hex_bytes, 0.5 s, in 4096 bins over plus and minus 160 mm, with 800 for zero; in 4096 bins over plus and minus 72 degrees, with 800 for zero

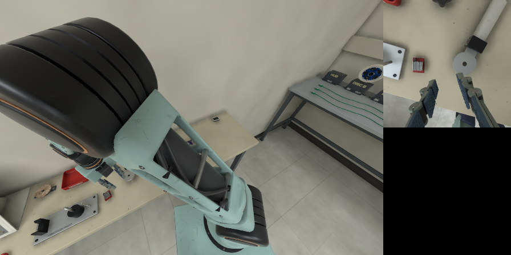R -333 576 206, 0 100 0, 49 0 87, 41. Base. Camera 674, 0 74 67, 100 0 0

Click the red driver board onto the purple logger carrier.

9974A29A87FA8049E8B44800800800
